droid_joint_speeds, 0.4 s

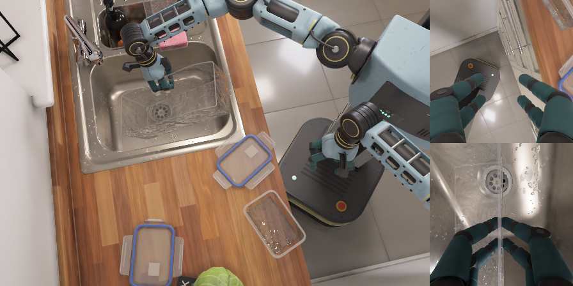R joints 48 96 -65 61 -67 89 -69, 294 -645 886, -5 28 -96, -84 -53 -11, 0, tips 18 -6 130, 19 6 130, -19 6 130, -19 -6 130. L joints 110 -5 -93 108 -82 84 46, 285 -107 980, 18 1 -98, 40 -91 6, 49, tips 19 32 130, 19 -33 131, -19 -33 131, -19 33 131. Torso joints 662. Camera 681 -208 1972, -27 -17 -95, -54 84 0

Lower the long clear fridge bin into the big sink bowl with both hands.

[0.12, -0.33, 0.16, -0.58, -0.38, 0.08, -0.45, 1.00, 0.000, 0.000, 0.000, 0.000, 0.000, 0.000, 0.000, 0.000, 0.000, 0.000, 0.000, 0.000, 0.04, 0.04, -0.20, 0.14, 0.05, 0.21, 0.02, 0.55, 0.000, 0.000, 0.000, 0.000, 0.000, 0.000, 0.000, 0.000, 0.000, 0.000, 0.000, 0.000, 0.000]
